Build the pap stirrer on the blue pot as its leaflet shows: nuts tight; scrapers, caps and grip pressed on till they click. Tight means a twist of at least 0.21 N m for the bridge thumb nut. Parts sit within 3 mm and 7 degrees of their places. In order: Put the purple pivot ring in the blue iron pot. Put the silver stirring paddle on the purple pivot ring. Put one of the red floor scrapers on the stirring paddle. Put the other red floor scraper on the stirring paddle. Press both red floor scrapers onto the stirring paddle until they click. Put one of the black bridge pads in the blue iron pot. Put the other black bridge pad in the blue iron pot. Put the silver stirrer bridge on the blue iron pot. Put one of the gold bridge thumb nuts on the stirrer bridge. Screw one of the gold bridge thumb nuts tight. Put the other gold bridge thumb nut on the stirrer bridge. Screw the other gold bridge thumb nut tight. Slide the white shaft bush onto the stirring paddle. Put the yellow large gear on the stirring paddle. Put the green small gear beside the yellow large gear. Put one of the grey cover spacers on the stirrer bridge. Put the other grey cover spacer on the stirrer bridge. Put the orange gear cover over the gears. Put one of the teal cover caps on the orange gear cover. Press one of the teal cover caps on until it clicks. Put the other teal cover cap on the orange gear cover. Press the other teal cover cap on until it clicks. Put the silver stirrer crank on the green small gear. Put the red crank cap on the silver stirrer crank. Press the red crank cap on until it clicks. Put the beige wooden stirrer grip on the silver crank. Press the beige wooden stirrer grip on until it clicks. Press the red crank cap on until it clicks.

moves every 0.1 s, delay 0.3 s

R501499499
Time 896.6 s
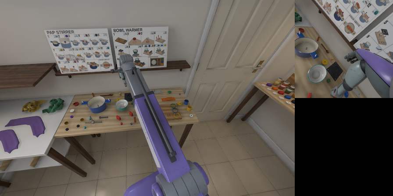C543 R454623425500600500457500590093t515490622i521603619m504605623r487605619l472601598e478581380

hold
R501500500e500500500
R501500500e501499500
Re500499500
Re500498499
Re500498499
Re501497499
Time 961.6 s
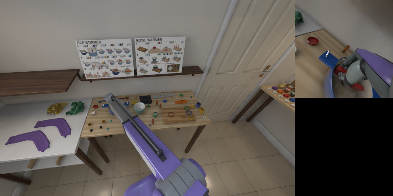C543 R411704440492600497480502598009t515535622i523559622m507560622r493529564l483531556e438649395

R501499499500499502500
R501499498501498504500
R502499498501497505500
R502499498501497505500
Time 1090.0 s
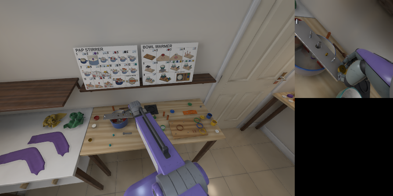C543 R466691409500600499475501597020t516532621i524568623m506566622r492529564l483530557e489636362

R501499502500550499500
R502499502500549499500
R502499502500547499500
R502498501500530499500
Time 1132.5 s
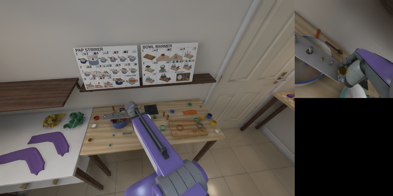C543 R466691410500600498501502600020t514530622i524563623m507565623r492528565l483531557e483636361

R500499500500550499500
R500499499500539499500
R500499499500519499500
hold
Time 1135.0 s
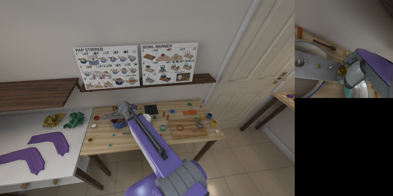C543 R465692410501600498517502598031t515525622i524570623m506570623r492531577l482532569e476636361

R501499501500450501500l500500501
R500499501500450502500
R500498501500455502500
R501498500500473502500
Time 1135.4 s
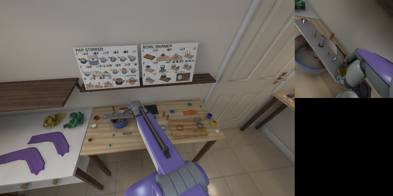C543 R466691410502600499449501586031t515525622i524570623m506570623r492531578l482533570e491636365

R501498500499490502500
R501499500499498501500
R500499500
Rt500501501i500495500m500497500
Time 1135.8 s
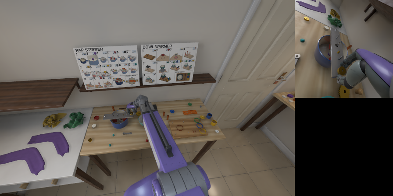C543 R465691410501600501410500543030t515525622i524570623m506570623r492531578l482532570e498637377

R501500499t500504500i500492499m500494499
Rt500505500m500494500
R501500500t500506500m500495500
Rt500501500i499500500m500499500
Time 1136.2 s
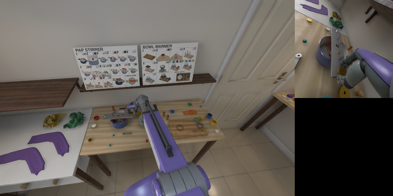C543 R465691410500600500409500542030t515525622i524569623m506570623r492531578l482532570e499637378

Rt501514495i498493498m500494497r500500497l501500499
Rt503527488i497486496m499487494r500499496l501499496
Rt503525490m499488495r500499496l502499496
Rm499488495r500499496l502499496
R501499500t503527489i498484496m500487495r500499496l502499496
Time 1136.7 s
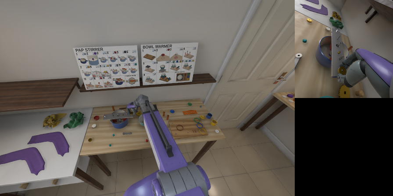C543 R466692410500600500409500542020t515529622i524564623m506565623r492531577l482532570e499637378

R501499500500505500500r500499496l501499496
R501499500500521500500r500499496l501499496
R501499499500538500500t502522491i497488497m500489496r500499496l500499496
R501500499501546499500r500499496l500500497
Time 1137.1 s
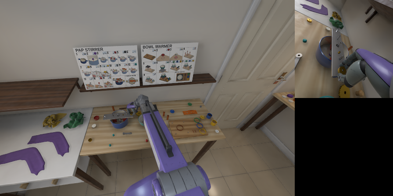C543 R466692410500600500409500542019t515530622i524563623m506564622r492530573l484531564e499637378

R501500499501548499500r500499496
R501500499500548499500m499489495r500499496l500501498
R501500499500548500500t503521492r500500496
R501500499501548499500t504519493i497489497l500501499
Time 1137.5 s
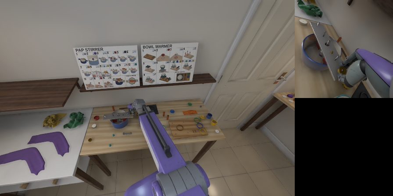C543 R466692410500600499444501583019t514530622i525563623m507564623r492529568l483530559e494637368

R501499500501549499500m500490496
R501499500500548499500t503518493r500501498
R501500500500548499500t503521492i498487497m500489496r500501498
R501499499499549499500t503523490i498486496m500488495
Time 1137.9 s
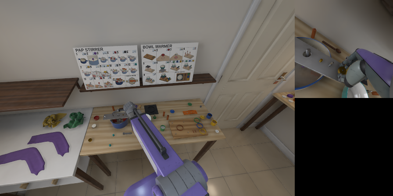C543 R466692410499600500510501599019t515530622i524563623m506564622r492528565l483531557e481637360

R501499499499544499500t503525490i497485496
R501499500499527499500t503524490i497485496
R501499499499509499500i497486496
R501499499
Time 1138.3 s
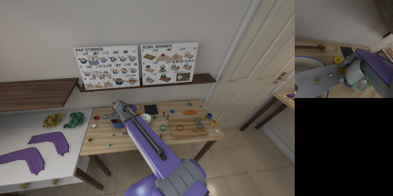C543 R466692410499600500572501570019t515530622i525563623m506564622r492529564l483531557e465637366

Rt502515495i498490498m499492497r499500498l501500500
Rt501511496i498493498m500494498r500500499
Rt500503499i499498499m500498499l501500500
Rt500499500i500501500m501500500r500500501l500500501
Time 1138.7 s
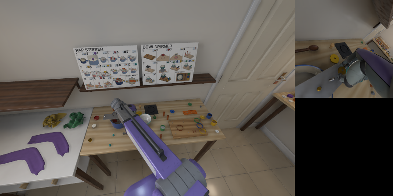C543 R465692409500600500581500558019t515530622i524563623m506564623r492529564l483531557e460637370

Rm500501500
hold
Rt500499500i500501500m500501500r500500499
Rt500497500i500504500m500503500r500500499
Rt500495500i499506500m500505500r500500503l500500502
Rt500497500i499505499m500505499l500500508
Rt500499500i499502500m500502500r499501509l500500506
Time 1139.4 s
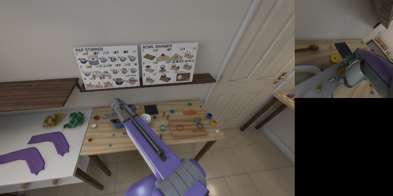C543 R465691409500600499581500558024t515528622i525566623m506567623r492529565l483531557e459637370

R501499500500495500500i500499500l500501508
R501500500500476500500m500499500
R501500500500456500500i500499500m500499500r500501503l500502504
R501499499501447501500r500501503l500501502
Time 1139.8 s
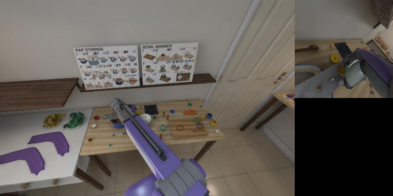C543 R465691409500600499581501559032t515524622i524571623m506571623r492529571l482531563e460637370

R501498499501446501500l500501502
R502499499501447501500r500501502l500500502
R502499499501448501500l500500503
R501499500501451501500l500500501
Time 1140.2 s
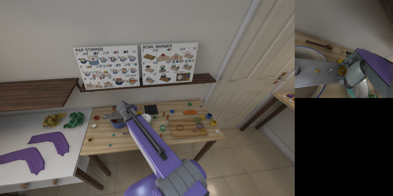C543 R465692410500600499533501595031t515525622i524570623m506570623r492531576l482532568e471637363

R501499500501452501500l500500501
R501498501501463502500l500500501
R501498501500482502500
hold
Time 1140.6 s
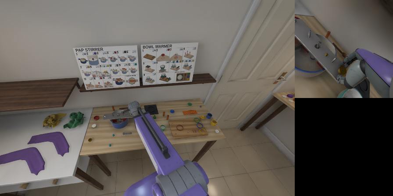C543 R466692410502600500460501592031t515525622i524570623m506570623r492531578l482532570e487637362

hold
Ri500498500
Rt500504500i500495500m500497500
Rt500505500i500494500m500495500
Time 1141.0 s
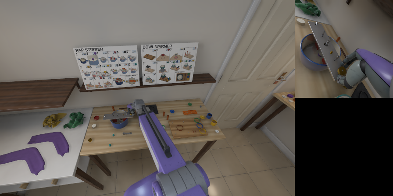C543 R466692410500600500439500579030t515525622i524570623m506570623r492532578l482532570e494637367

Ri500494499
Rt500499500m500495500
Rt500501500i500498500m500499500
Rt502515495i499492498m500494497r500499497l501500499
Rt503528489i498486497m499488495r500499496l501499496
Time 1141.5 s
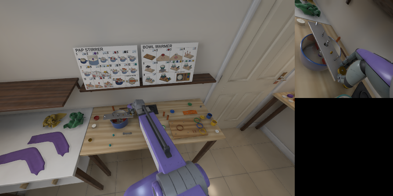C543 R466692410500600500439500579023t515528622i524565623m506566623r492532578l482532570e494637367

Rt505535483i497481494m499483492l502499496
Rr500499496l502499496
Rt503525489i497486496m500488495r500499496l502500496
R501499500500509500500t503523491i497488497m500490496r500499496l501499496
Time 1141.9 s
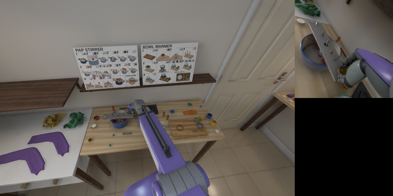C543 R466692410500600500439500579019t515529621i524563623m506565622r492531577l482532569e494637367

R501499500500523500500t503522491r500499496l501499496
R501499500500533500500t503521492i497488497m500491496r500499496l500499496
R501500500500536500500t503520492i497489497r500499496
R501500500500536499500t503521492r500499496l500500498
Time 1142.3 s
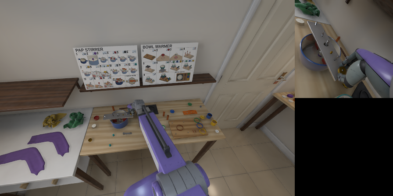C543 R466692410500600500443500582018t515530621i525562623m505564622r492530572l484531563e493637366

R501499499500536499500t503522492i497488497r500499496l500501498
R501499499500536500500t503523491m500490496r500500496
R501499500500537500500
R502499500500527499500
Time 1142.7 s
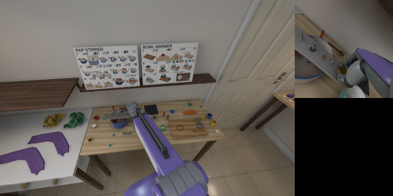C543 R466692410500600499489501599018t515530621i524562623m505564622r492529568l483530559e484637361

R502499499500513499500r499500497
R502499499
R502499499500500500500
hold
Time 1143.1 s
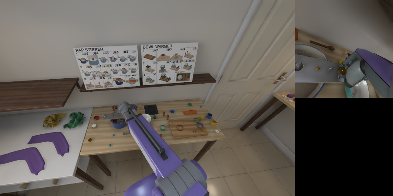C543 R466692410500600500536500593018t514530621i524562623m505564622r492528565l483531557e473637362

Rt503521492i498488497
Rt501511497i499494499m500495499r500500499l501500500
Rt500499500i500501500m500501500r501500500l501500500
Rr500501500l500500501
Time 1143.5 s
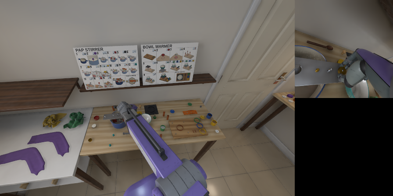C543 R466692410500600500539500592020t514529622i524563623m505564622r492528564l483531556e472637362

Rr499500500l500500501
Rt500500499i499501500m500501500r499500500
Rt500499500i499501500m500502500
Rt500496500i499505500m500505500r500500501l500500501
Ri500508499r500500505l500500506
Rt500498500m501503500r500502509l500500505
Ri500502499m501500500l500501509
R500500500500489500500t501500500i500498500r500502506l500501507
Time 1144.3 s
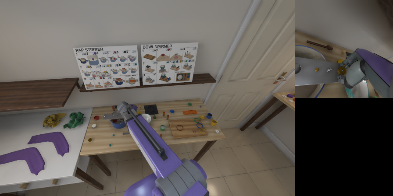C543 R466692410500600500539500592028t514526622i523568624m505569622r492528566l482531557e472637362

R500500500500471500500r500501504l500502507
R501499499500460500500l500501504
R502498499500456501500r500501502
R502499500500455501500l500500502
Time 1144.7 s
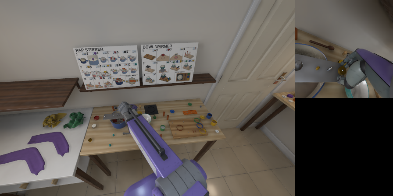C543 R466692410501600500528500596031t515525622i524571623m506570622r492531575l482531567e473637361

R502499501500455501500
R501498501501466501500
R501498501501483502500
hold
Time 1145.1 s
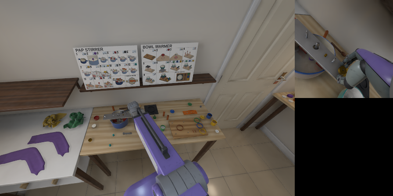C543 R466692410501600499466501594031t515525622i524570623m506570622r492532578l482532570e486637362

R501499500500499501500
hold
hold
Rm500501500
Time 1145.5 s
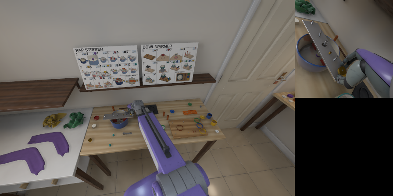C543 R466692410500600500446500584031t515525622i524570623m506570622r492532578l482532570e493637365

Rt500503500i500497500m500498500
Rt500504500i500495500m500496500
Rt500504500
Rt500504501i500495500m500496501
Rt500499501i500496500m500496501
Rt500499500i500498500m500496500
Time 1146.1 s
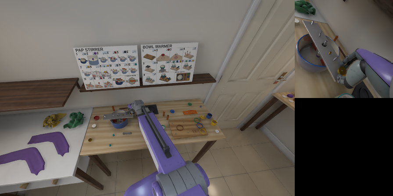C543 R466691410500600500445500584026t515527622i524567623m506568622r492532578l482532570e493637366

Rt501510497i499496499m500497498r500499499
Rt502523491i498489497m500491495r500499496l501500497
R501500499500508500500t503529488i498485496m499487494l502499496
R501499499500520500500t503528488i498485496m499486494r500499496
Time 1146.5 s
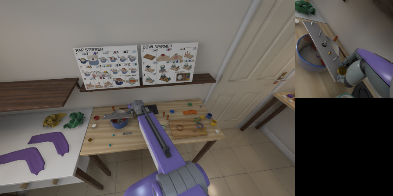C543 R466691410500600500445500584023t515527622i524564623m506565623r492532578l482532570e493637366

R501499500500529500500t503529487i497484495m499485493r500499496l501499496
R500499500500531500500t505530486i496482495m500484493r500499496l501499496
R500499500500531499500t506531485i496482494m500484493r500499496l501499496
R501499500500532499500t507530486m500485493r500499496l501500496
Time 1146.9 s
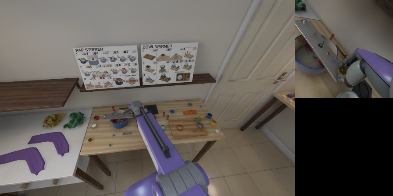C543 R466692410500600500462500592018t514531621i525563623m505564622r492531575l483531566e491637364

R502499500500532500500t507527488i497485495m500486494r500499496l501500497
R502499500500531500500t507524490i498487496m500488495r500499496l501500497
R502499500500524500500t507522492i498488497m501489496r500499496l500500498
Rt508521492i497489497r500499496
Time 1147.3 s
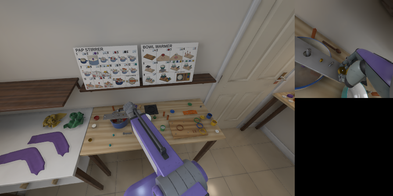C543 R466692410500600500506500600017t512531621i524562623m505564622r492529570l484530561e481637360

Rt509520492m500490496r500500496l500501499
Rt509519493l500501499
Rt508517494i497490498m499491497
Rt504508498i499495499m500496499r500500499
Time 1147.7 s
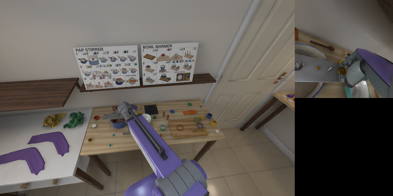C543 R466692410500600500532500595018t512530621i525562623m507564623r492528566l483530558e474637361

Rt499500500i501500500m501500500r500500501l500499501
Ri500501500m501501500
Rt500500499
Rt501500500i499502500m500501500
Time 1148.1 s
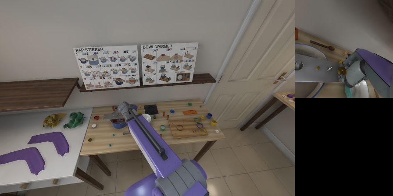C543 R466691410500600500532500595019t512530622i525562623m506564623r492528565l483531557e473637361

Rt501499500i500503500m500502500
Rt501495500i500505500m500506500r500500501l500500502
Rt502495500i499505499m500505500r500500505
Rt502498500i499503500m500502500r500500505l500501507
Ri499501500r499502508l500501507
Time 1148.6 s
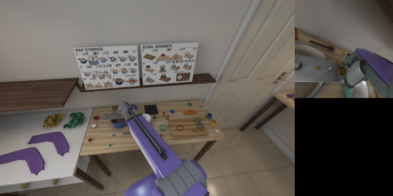C543 R466692410500600500532500595024t512527622i525566623m506566623r492528566l483530558e473637361

R500499499500486500500t501501500r499502507l500501507
R500500499499464500500t501501500r499502505l500501505
R501499499500451500500l500502505
R502499500501449501500r500501502l500501502
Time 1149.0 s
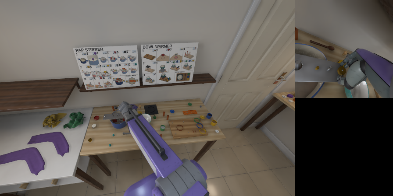C543 R466692410500600500532500595031t514524622i524570623m506570623r492529572l483530563e473637361

R502498501501458501500l500501502
R501498501501476501500l500501502
hold
Rl500500501
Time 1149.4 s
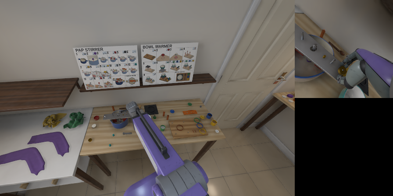C543 R466692409501600499473501596030t515525622i524570623m506570623r491531578l482532569e486637362

R501499500500500501500
hold
hold
Rt500502500i500496500m500497500
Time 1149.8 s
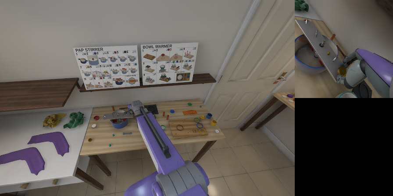C543 R466692410501600500454500589030t515525622i524570623m506570623r492531579l482533570e491637364

Rt500505500i500494500m500495500
Ri500494500m500495500
Rt500504500i500495499m500495500
Rt501503499m500498499r500500499
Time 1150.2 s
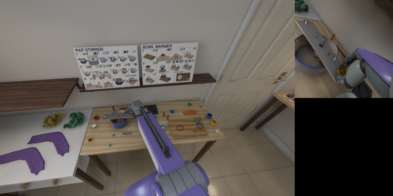C543 R466691410500600500454500589029t515525622i524569623m506569623r492531579l482532570e491637364

Rt502517494i498490498m499492497r500499496l501500498
Rt504529487i497484496m499486494l501499496
Rt505534483i497481494m499484492r500499496l502499496
Rt505534484i497480494m499484493r500499496l502499496
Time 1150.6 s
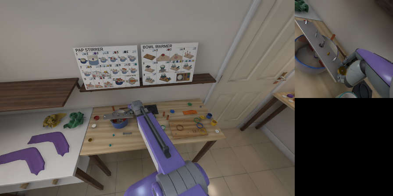C543 R466691410500600500454500589022t515528622i524565623m506565623r492531579l482532570e491637364

R501499500t505533484r500499496l501500496
R501499500500505500500r500499496l501499496
R501499500500517500500t505530486i497483495m501486494r500499496l501499496
R501499500500528500500t505527489i497485496m501488495r500499496l501500496
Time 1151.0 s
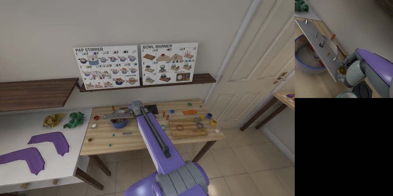C543 R466692410500600500453500589018t514530621i524563623m505563622r492530574l483531566e491637364

R501499500500533500500t506523491i498487496m501490496r500499496l500500497
R501500500500534499500t507519493i498489497m500491496r500499496
R502500500500534499500t509516495i498492498m500493497r500500496l500500498
R502499500500529500500t511513497i498494499m500494498r500500496
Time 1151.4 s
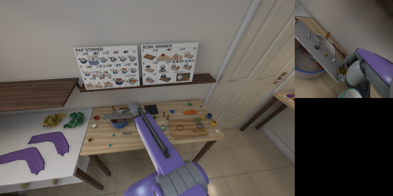C543 R466691410500600500474500596018t511530621i524563623m506564623r492529570l484530560e487637362

R501499500500517500500t512512497i498495499l500501499
Rt513513496i498494499r500500497
Rt514516495i498493498m499493497
Rt514518494i498492498m499492497
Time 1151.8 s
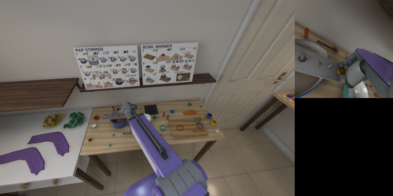C543 R466692410500600500519500598018t508530621i525562623m506564623r492528566l483530557e477637361

Rt508511497i498495499m500495498r500500499
Rt495502499i500499500m501499500r500500501
Rt492499500i501500500m501500500
Ri500501500m500501500
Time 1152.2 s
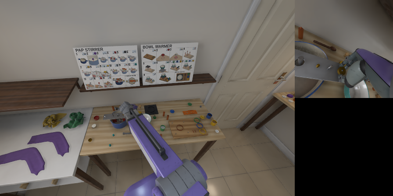C543 R466691410500600500524500597019t515529622i524562623m506564623r492528564l483531556e475637361

Rt496499499
Rt499499499i499502500m500501499r500500499
Rt499496499i500505500m500504499
Rt502496500i500510500m500505500r500500503l499501504
